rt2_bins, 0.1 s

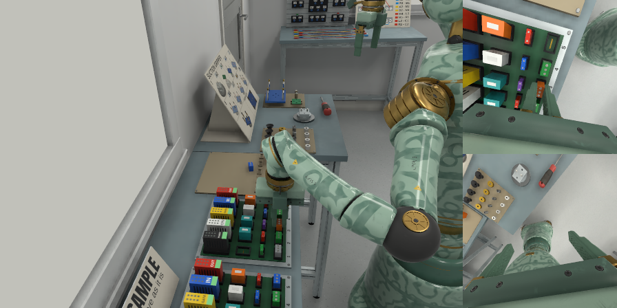R 392 -123 304, 0 0 -100, 0 -100 0, 110. L 270 500 29, 0 0 -100, -80 -60 0, 13. Base. Camera -103 1000 621, 62 -58 -53, -71 -70 -6

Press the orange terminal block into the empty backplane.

0 128 128 128 128 128 128 0 128 128 124 128 128 128 255 128 128 128
